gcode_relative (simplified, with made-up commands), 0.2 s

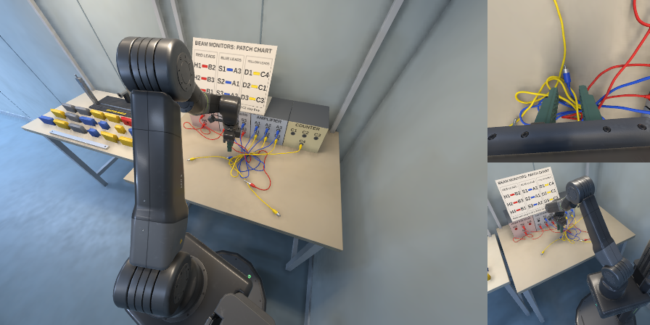R 249 -535 941, 7 3 -100, 42 -91 0, 30. Base. Head -57 50. Camera -128 -68 1531, 35 -54 -77, -84 -54 0

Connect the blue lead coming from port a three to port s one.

G91 G1 X-2.6 Y2.6 Z-16.7 A-0.5 B0.8 C4.8 S29.8
